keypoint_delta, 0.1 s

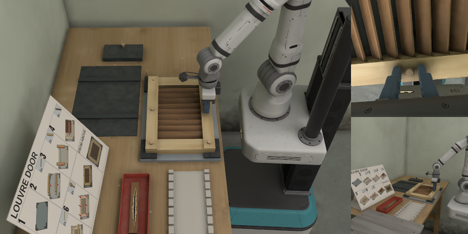R 111 1129 1032, 1 100 0, 0 0 100, 26. Base. Camera 1175, 0 75 66, 100 0 0

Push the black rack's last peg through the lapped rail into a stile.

R500495500500500500500500500 B500500500
